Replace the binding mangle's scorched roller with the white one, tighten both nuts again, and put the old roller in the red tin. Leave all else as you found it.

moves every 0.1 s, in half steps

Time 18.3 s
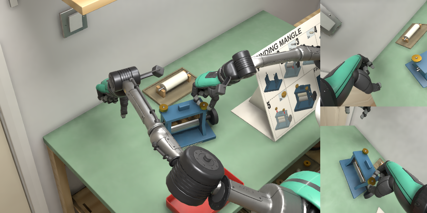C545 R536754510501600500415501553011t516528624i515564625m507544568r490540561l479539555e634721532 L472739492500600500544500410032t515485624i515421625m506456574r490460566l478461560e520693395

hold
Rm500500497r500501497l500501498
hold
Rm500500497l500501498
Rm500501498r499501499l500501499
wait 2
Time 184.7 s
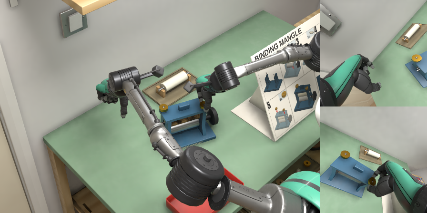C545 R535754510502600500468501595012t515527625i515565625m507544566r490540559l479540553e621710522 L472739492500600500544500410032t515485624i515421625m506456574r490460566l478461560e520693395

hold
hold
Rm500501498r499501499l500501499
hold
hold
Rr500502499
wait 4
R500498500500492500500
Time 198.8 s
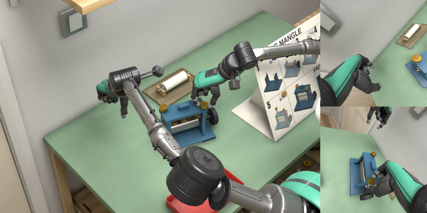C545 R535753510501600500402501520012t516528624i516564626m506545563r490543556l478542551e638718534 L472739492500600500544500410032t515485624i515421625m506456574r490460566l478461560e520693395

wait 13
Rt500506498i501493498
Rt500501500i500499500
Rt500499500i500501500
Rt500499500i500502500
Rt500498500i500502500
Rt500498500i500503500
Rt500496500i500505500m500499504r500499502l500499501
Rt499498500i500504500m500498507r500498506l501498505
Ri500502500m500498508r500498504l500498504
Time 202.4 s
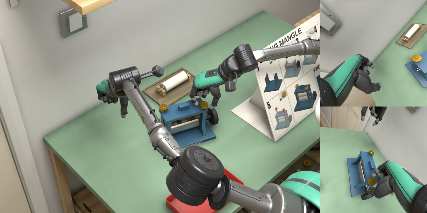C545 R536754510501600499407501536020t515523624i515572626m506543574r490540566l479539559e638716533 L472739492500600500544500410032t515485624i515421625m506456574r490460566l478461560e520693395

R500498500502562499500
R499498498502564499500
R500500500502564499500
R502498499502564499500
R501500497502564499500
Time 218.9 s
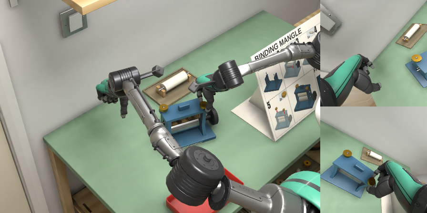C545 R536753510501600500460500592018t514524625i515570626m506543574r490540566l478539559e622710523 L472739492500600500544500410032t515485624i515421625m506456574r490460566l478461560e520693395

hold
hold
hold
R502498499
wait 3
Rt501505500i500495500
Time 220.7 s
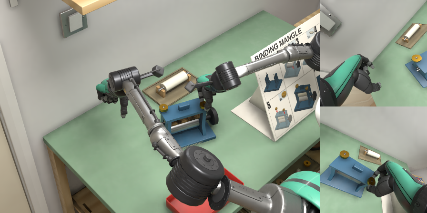C545 R536753511502600501468500595011t515527624i515563625m506544569r490540561l479540555e621710522 L472739492500600500544500410032t515485624i515421625m506456574r490460566l478461560e520693395

Rm500500497r500500497l500501498
hold
Rm500500497r500501497l500501498
hold
Rm500500497l500501498
Rr500501499
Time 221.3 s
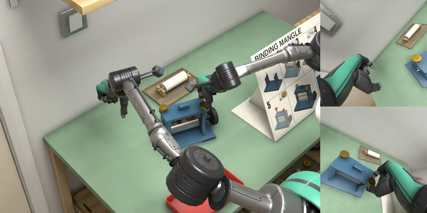C545 R536753511502600501468500595011t515527624i515563625m507544565r490541557l478541552e621710522 L472739492500600500544500410032t515485624i515421625m506456574r490460566l478461560e520693395

hold
Ri502489497m500501499r499501499
hold
hold
Rr500502499
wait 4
R500500500500496500500
R500500500500484500500
R500498500498472501500
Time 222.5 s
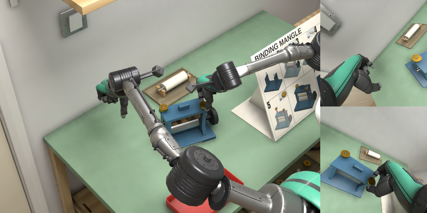C545 R536753511502600501464500593012t515527624i516564625m507545563r490543556l478542551e622710523 L472739492500600500544500410032t515485624i515421625m506456574r490460566l478461560e520693395

R500498500498468501500
R500500500500468500500
R502500499500468500500
R502498499500468500500
R500498500498468501500
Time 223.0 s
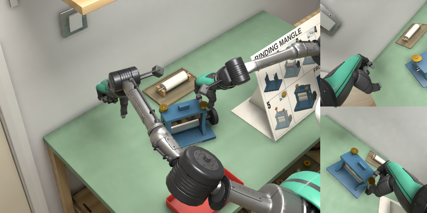C545 R536753511502600501438500579011t515528624i516564625m507545563r490543556l478542551e628711528 L472739492500600500544500410032t515485624i515421625m506456574r490460566l478461560e520693395

R500500500498468501500
R502500499500470500500
R502498499500470500500
R500500500499468498500
R500500500497468499500
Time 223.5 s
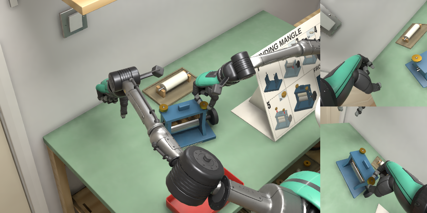C545 R536753511502600501418501558011t515528624i516564626m507545563r490543556l478542551e634713531 L472739492500600500544500410032t515485624i515421625m506456574r490460566l478461560e520693395

R502498499498468501500
R502498499498468501500
R502500499500468500500
R502500499500468500500
R500498500500468500500
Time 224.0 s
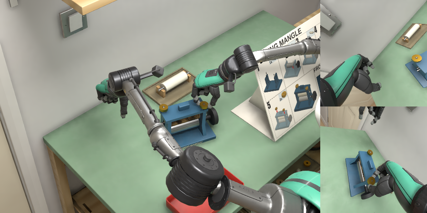C545 R536753511501600501405501532011t515529624i515565626m507545563r490543556l478542551e638716533 L472739492500600500544500410032t515485624i515421625m506456574r490460566l478461560e520693395

R500498500498474501500
R502500499498486501500
R502500499
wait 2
Rt500506498i501492498
Rt500501500i500499500
Rt500499500i500501500
Rt500499500i500501500
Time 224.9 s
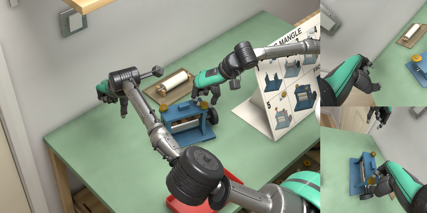C545 R536753511501600500402501520013t515527624i515566626m507545563r490543556l478542551e639717534 L472739492500600500544500410032t515485624i515421625m506456574r490460566l478461560e520693395

Rt500498500i500502500
Rt500497500i500502500
R500498500t500496500i500504500m500499503r500498502l500499502
Rm500500506r500499504l501498503
Ri500502500m500500506r500498507l501498505
Rm500500506l500499503
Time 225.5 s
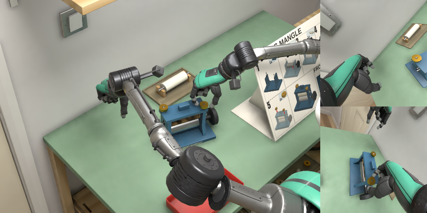C545 R536753511501600500402501520020t515523624i515571626m507544569r490541561l479539555e639717534 L472739492500600500544500410032t515485624i515421625m506456574r490460566l478461560e520693395

Rm500500502r500500504l500500502
Rm500500502r500500502l500500502
Rm500500502r500500502
Rl500500502
Rm500500502r500500501l500500502
Rr500499501
Rl501500501
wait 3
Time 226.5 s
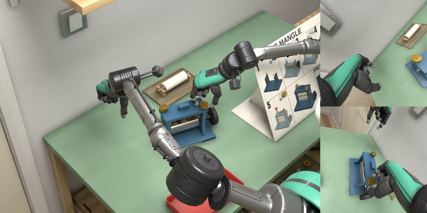C545 R536753511501600500402501520020t515523624i515571626m507544574r490540566l479539559e639717534 L472739492500600500544500410032t515485624i515421625m506456574r490460566l478461560e520693395

R500500500500510500500
R502500499500532500500
R501500497502554499500
R501498497503562501500
R499498498503564501500
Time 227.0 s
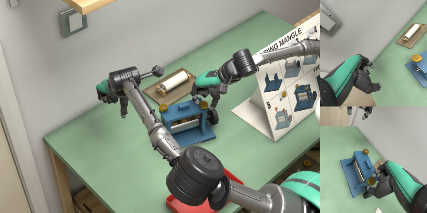C545 R536753510501600500417500555020t515523624i515571626m507544574r490540566l479539559e635714532 L472739492500600500544500410032t515485624i515421625m506456574r490460566l478461560e520693395

R500500500502564499500
R500498500502564499500
R500498500502564499500
R499498498503564501500
R501500497503554501500
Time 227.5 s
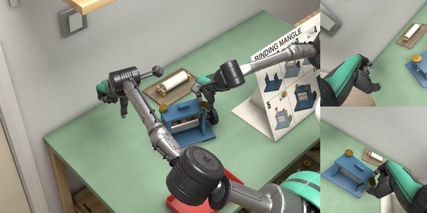C545 R536753510501600501461500592020t515523624i515571626m507544574r490540566l479539559e624710524 L472739492500600500544500410032t515485624i515421625m506456574r490460566l478461560e520693395

R502500499502530499500
hold
hold
hold
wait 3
Rt500501500i500496499
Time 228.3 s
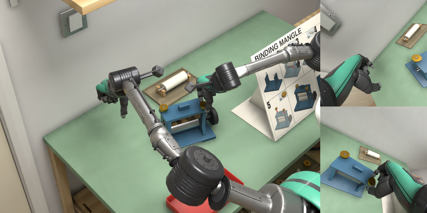C545 R536753510502600501468499595020t515523624i515571626m507544574r490540566l479539559e621710522 L472739492500600500544500410032t515485624i515421625m506456574r490460566l478461560e520693395

Rt500505500i500493499
Ri500494500
Rt500504500i500496500
Rt500499500i499500500
Rt500504499i500496499
Rt500509498i501491498m500500497r500500497l500500498
Rt501511497i502489497
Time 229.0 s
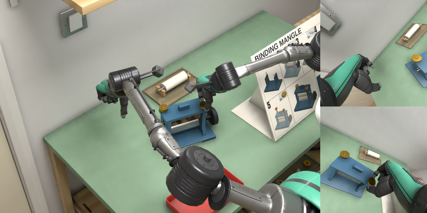C545 R536753510502600501468499595012t515527624i515565625m507544573r490540565l479539559e621710522 L472739492500600500544500410032t515485624i515421625m506456574r490460566l478461560e520693395

Rm500500497r500500497l501500497
Rt501512497i502489497m500500497r500500497
Rm500500497l501500498
Rm500500497r500500497l500500498
Rm500500497l500500498
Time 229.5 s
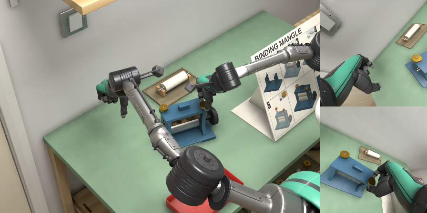C545 R536753510502600501468499595011t515528624i516564625m507544567r490540560l479540555e621710522 L472739492500600500544500410032t515485624i515421625m506456574r490460566l478461560e520693395

Rm500500497r500501497l500500498
hold
Rm500500497r500501498l500501498
hold
hold
Rm500501499r499501499l500501499
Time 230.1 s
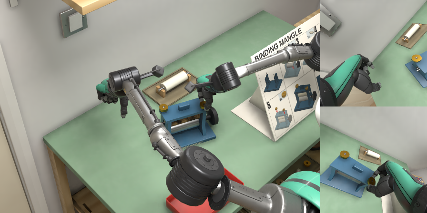C545 R536753510502600501468499595012t515528624i516564625m507545563r490541557l478541552e621710522 L472739492500600500544500410032t515485624i515421625m506456574r490460566l478461560e520693395

hold
hold
Rr500502499
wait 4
R500498500498490501500
R500498500498466501500
R500500500500446500500
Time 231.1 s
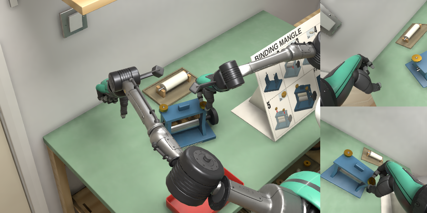C545 R536753510501600501454500589012t515528624i516564625m507545562r490543556l478541551e623710524 L472739492500600500544500410032t515485624i515421625m506456574r490460566l478461560e520693395

R500500500500438500500
R500498500498436501500
R502498499497436499500
R502498499497436499500
R502500499498436501500
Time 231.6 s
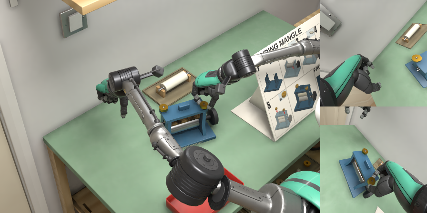C545 R536753510502600500413501548011t516528624i515565625m507545562r490543556l478541551e634713531 L472739492500600500544500410032t515485624i515421625m506456574r490460566l478461560e520693395

R502500499498436501500
R502498499498446501500
R500498500498470501500t499510498
hold
hold
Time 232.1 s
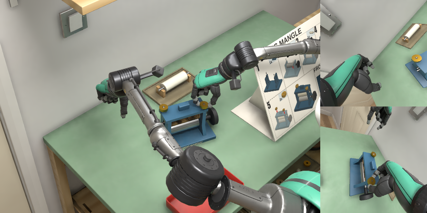C545 R536753510501600500402500519011t515528624i515565625m507545562r490543556l478541551e639717534 L472739492500600500544500410032t515485624i515421625m506456574r490460566l478461560e520693395

R502500499
R500498500500500500500
hold
hold
R500496500
hold
hold
R500494500
R502498499
hold
hold
R500498500
hold
hold
hold
hold
hold
Rt501511497
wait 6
R500500500
hold
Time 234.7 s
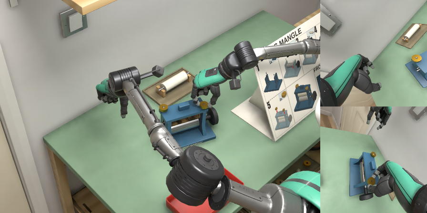C545 R536753511500600500402500519012t516528624i516564625m507545562r490543556l478541551e639717534 L472739492500600500544500410032t515485624i515421625m506456574r490460566l478461560e520693395

hold
Rt500509497i501490497
Rt500504499i500496499
Rt500499500i500501500
hold
Rt500499500i500502500
Rt500498500i500502500
Rt500496500i500504500
hold
Rt500498500m500499505r500500503l500499503
Rm500499506r500498506
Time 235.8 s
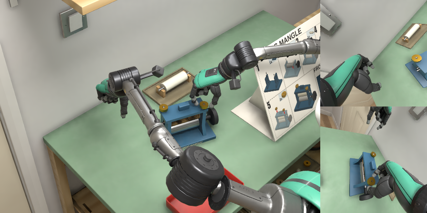C545 R535753511501600500402500519020t515523624i515570625m507545564r490543557l478541552e639717534 L472739492500600500544500410032t515485624i515421625m506456574r490460566l478461560e520693395

Rm499500506r500499504l501497504
Rm499500506r500498505l501499505
Rm500500505r500499504
Rm500499504r500498503
Rm500500502r500500502l500500502
